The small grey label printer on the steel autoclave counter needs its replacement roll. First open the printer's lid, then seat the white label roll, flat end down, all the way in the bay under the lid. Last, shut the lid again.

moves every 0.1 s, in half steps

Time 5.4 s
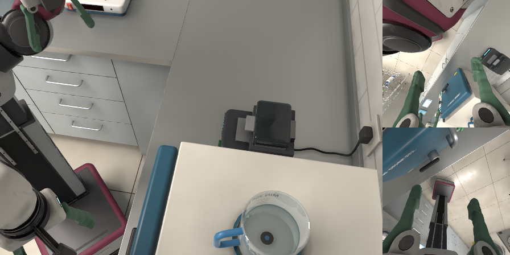C558 R439649290500600500418500443100e382607306 L431624385500600500582500557100e443587441

hold
L501500499500498500500
L513504493499492499500
L529512484496482496500
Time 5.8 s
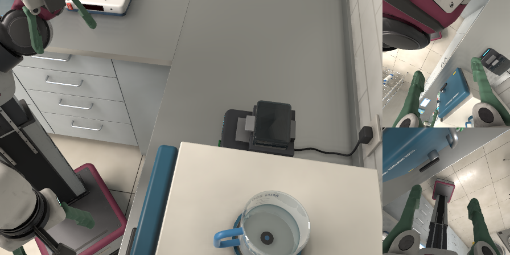C558 R439649290500600500418500443100e382607306 L433624384501600499579500561100e444587441

L549520472491468492500
L570528462488456489500
L590538456487446488500
L605548451483434486500
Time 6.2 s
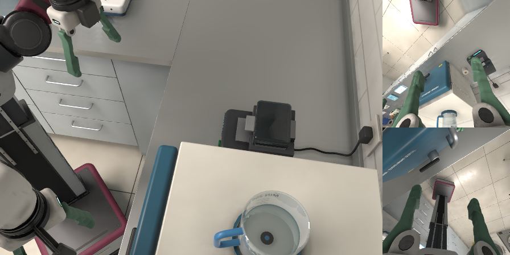C558 R439649290500600500418500443100e382606306 L450632376510599493552501585100e451591438

L616558451477424483500
L628570456474418481500
L636580465473414482500
L640588476470412482500e538564492
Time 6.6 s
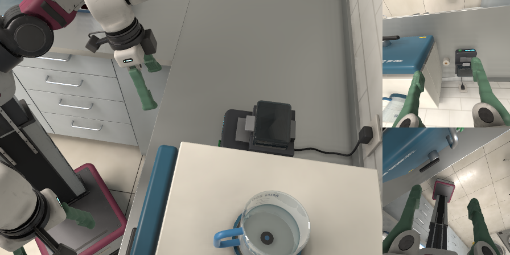C558 R439649290500600500418500443100e382606306 L479648368529595487493515599100e461602434

L638594492467412479500e535576495
L630598506467414479500
L618600524468420478500
L604598539471426478500
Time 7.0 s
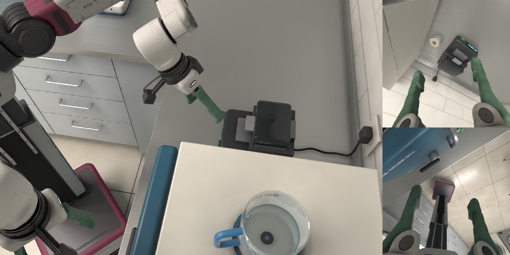C558 R440649290500600500418500443100e382606306 L507671372550586491442541570100e467618435

L587592548474434478500
L570584554476444479500
Re500506497 L555572555480454481500
L539556549484464485500
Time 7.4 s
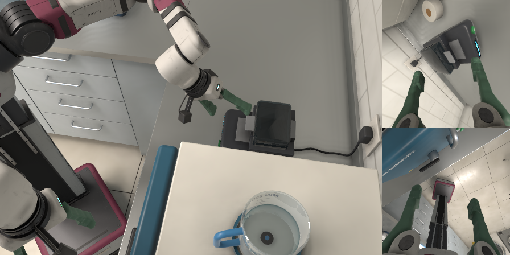C558 R439649290500600500418500443100e382606306 L521688383563578499428559535100e467632438

L526542539488474489500
L516528527494484492500
L507512513497492494500
hold
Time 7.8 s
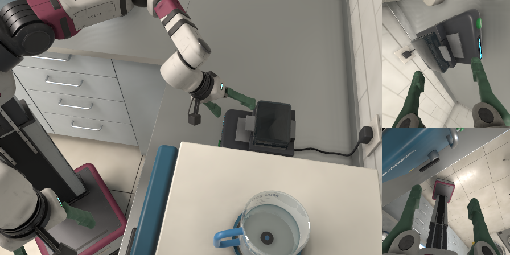C558 R439649290500600500418500443100e382606306 L524693388567574503428564525100e465636440

hold
hold
hold
L508508497490496490500
L517516494480492481500
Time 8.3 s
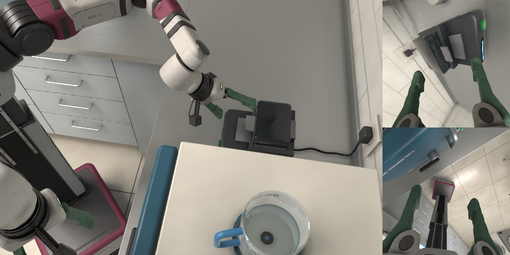C558 R439649290500600500418500443100e382606306 L526694388571571501431569520100e465637440

L521522492475490476500
L530524492478490476500
L549526492483492481500
L563528492488496489500
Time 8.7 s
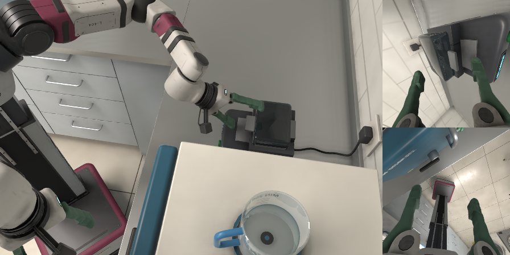C558 R439649290500600500418500443100e382606306 L535700386581559496441581505100e463649440

L561520492494498494500
L549506495
L528480497
L510456498499500499500
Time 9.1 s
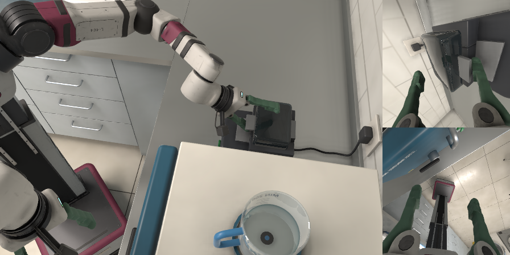C558 R439649290500600500418500443100e382606306 L543699385582558496442582503100e464654435

L509430505490496493500
L516418510481488490500
R500500500 L527416509477484489500
L540418505474486486500
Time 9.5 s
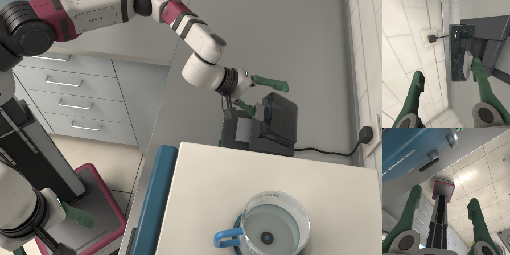C558 R439649290500600500418500443100e382606306 L548682387586551495449585486100e466641437

L554428502473486488500
L565440499473486488500
L575456497471486486500
L576472496473488488500
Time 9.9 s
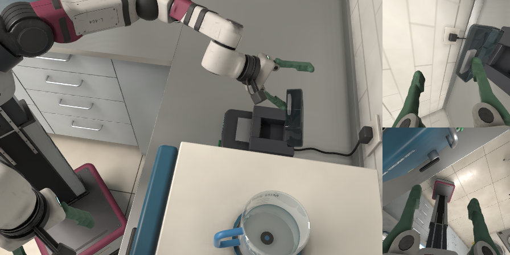C558 R439649290500600500418500443100e382606306 L563670387591542495459583463100e469640433

L549486498484494490500
L516496498496498496500
hold
hold
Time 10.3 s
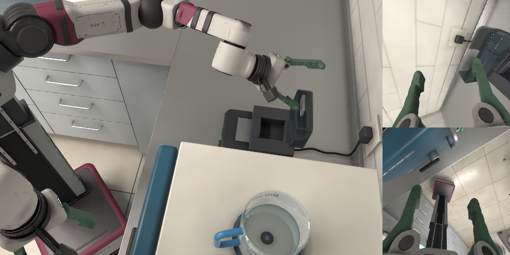C558 R439649290500600500418500443100e382607306 L567669387592539495462583458100e471643429

hold
hold
L474504469487498507473
L448508442475494517500
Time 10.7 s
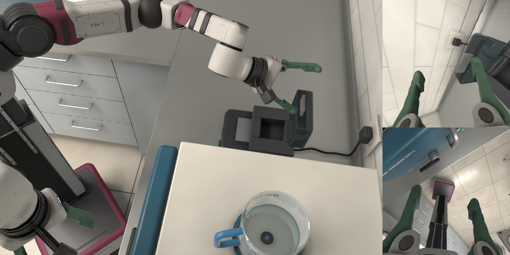C558 R439649290500600500418500443100e382607306 L563669383590542493460578452100e471643429

L438514435471492522500
L438524435471494522500
L439536439471494522500
L442548442471494522500
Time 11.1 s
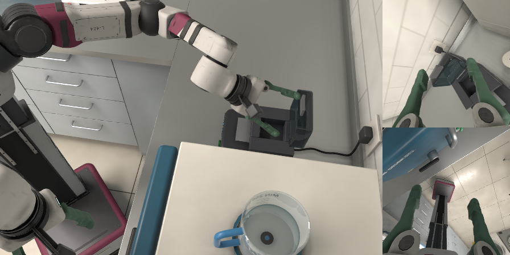C558 R439649290500600500418500443100e382607305 L550676369583553487452558434080e471647426

L447554446471494522500
L451556447471494522500
L458560451471494522500
L465566455469494520500
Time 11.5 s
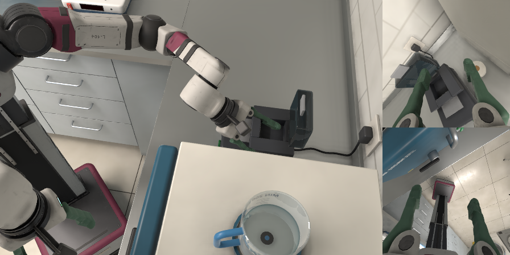C558 R439649290500600500418500443100e382607305 L540689357575562477449533421073e470656422

L475574462469494520500
L487578468471494522500
L495584473471494522500
L500580477472494520500
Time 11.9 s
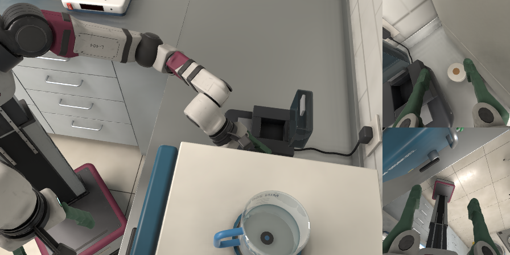C558 R439649290500600500418500443100e382607305 L538707350566567466450506414073e466667418

L501550487483496512500
hold
hold
hold
